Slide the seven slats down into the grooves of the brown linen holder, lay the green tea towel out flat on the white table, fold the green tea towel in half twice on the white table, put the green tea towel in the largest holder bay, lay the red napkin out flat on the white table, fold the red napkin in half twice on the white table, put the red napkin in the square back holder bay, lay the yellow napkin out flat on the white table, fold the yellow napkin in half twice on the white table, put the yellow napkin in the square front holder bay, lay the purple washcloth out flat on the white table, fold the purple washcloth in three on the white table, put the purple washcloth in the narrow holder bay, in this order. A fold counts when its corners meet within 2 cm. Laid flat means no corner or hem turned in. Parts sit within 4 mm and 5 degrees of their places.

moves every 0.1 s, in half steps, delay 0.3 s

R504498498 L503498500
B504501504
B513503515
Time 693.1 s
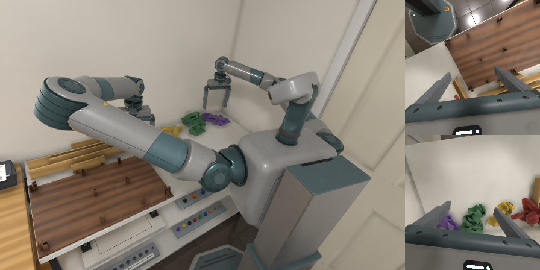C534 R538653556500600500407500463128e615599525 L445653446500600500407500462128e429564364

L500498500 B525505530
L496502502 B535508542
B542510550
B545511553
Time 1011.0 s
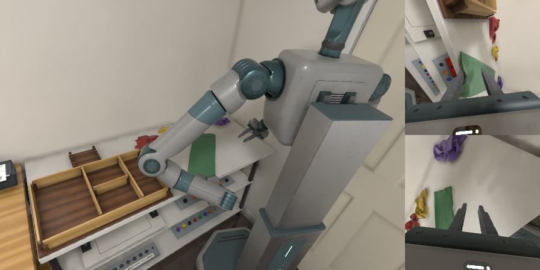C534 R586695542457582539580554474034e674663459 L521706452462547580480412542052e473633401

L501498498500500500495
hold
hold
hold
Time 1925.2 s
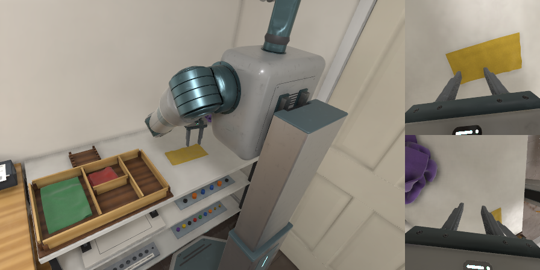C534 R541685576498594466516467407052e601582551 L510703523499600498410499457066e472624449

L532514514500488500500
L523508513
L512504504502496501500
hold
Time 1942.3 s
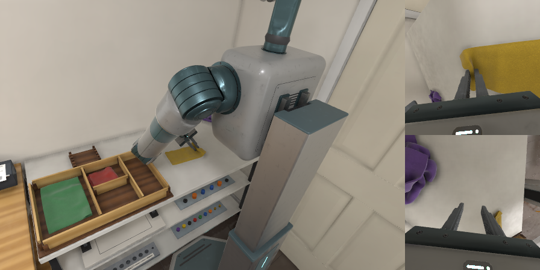C534 R541685576498594466516467407052e601582551 L516712526549582531432558455013e462640423

L493512492500500500490
L492512491
L492512491499500502495
L492514491499500502495
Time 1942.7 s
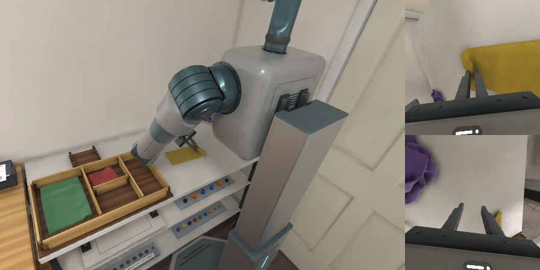C534 R541685576498594466516467407052e601582551 L516712526551580533433561457012e462641422

L493514492499500502495
hold
hold
hold
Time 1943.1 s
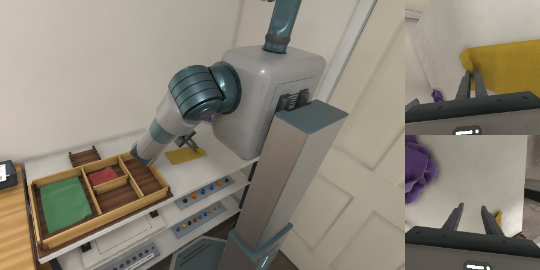C534 R541685576498594466516467407052e601582551 L516712525552579533434561457011e462641422

hold
L493512492496498505500
L493510492496498509500
L495504494492500514500
L498498493489500517500e497482528
L499492494487500520500
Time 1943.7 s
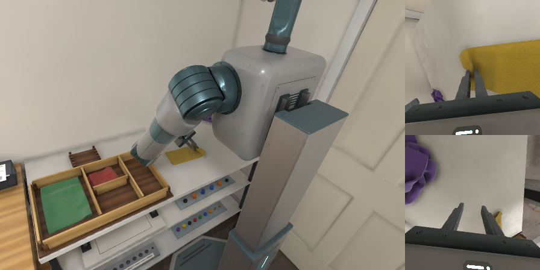C534 R541685576498594466516467407052e601582551 L516712525552579533434561457011e462641421

L499484494486500522500
L498478496485500523500
L495476494482500527500
L493476492483500529500
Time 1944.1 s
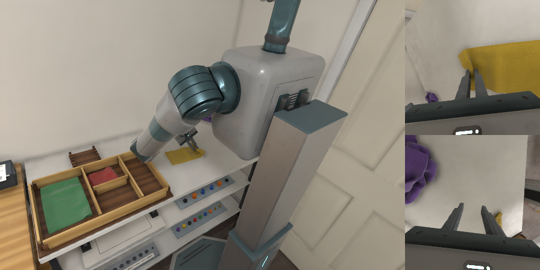C534 R541685576498594466516467407052e601582551 L515712525543586528428552453011e461639424

L492474494481500531500
L489474492481500531495
L489474492481500528500
L489478492485500523500
